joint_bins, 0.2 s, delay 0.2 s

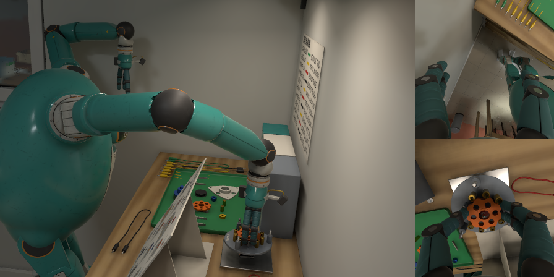R joints 107 85 -117 93 -72 63 -37, 460 -440 80, -2 -1 -100, -55 -83 2, 56, tips 0 -37 145, 12 34 147, -12 38 146. L joints 85 123 -49 132 -55 96 -53, 253 375 299, 0 0 -100, 0 -100 0, 126, tips 0 75 145, 12 -74 147, -12 -74 147. Torso joints 469. Base. Camera -51 -1385 691, 34 89 -31, 94 -34 7

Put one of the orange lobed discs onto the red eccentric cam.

127 128 128 128 128 127 128 83 128 128 128 128 128 128 128 128 128 128 128 128 128 128 128 128 255 128 128 128 128 128 128 128 128 128 128 128 128 128
